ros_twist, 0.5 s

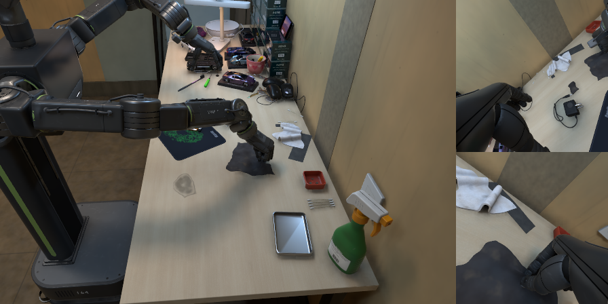R 709 -103 14, 0 0 -100, 95 -30 0, 0, tips 13 31 105, 14 44 106, 5 37 62, -9 34 55, -18 33 50. L 539 183 205, 0 0 -100, -100 0 0, 81, tips 13 10 103, 18 -89 104, 3 -90 105, -11 -90 102, -24 -88 86. Camera 538 -867 696, 6 76 -64, 100 -7 0

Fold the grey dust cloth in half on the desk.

right_twist: {linear: {x: -0.039, y: 0.011, z: 0.080}, angular: {x: -0.14, y: -0.38, z: -0.02}}
right_gripper: {position: 0.000}
right_thumb: {thumb_x: 0.001, thumb_y: 0.013, thumb_z: -0.006}
right_index: {index_x: 0.003, index_y: -0.011, index_z: -0.003}
right_middle: {middle_x: 0.000, middle_y: 0.000, middle_z: -0.008}
right_ring: {ring_x: 0.000, ring_y: 0.000, ring_z: -0.006}
right_little: {little_x: -0.001, little_y: 0.001, little_z: -0.004}
left_twist: {linear: {x: 0.000, y: 0.000, z: 0.000}, angular: {x: 0.00, y: 0.00, z: 0.00}}
left_gripper: {position: 0.081}
left_thumb: {thumb_x: 0.000, thumb_y: 0.000, thumb_z: 0.000}
left_index: {index_x: 0.000, index_y: 0.000, index_z: 0.000}
left_middle: {middle_x: 0.000, middle_y: 0.000, middle_z: 0.000}
left_ring: {ring_x: 0.000, ring_y: 0.000, ring_z: 0.000}
left_little: {little_x: 0.000, little_y: 0.000, little_z: 0.000}
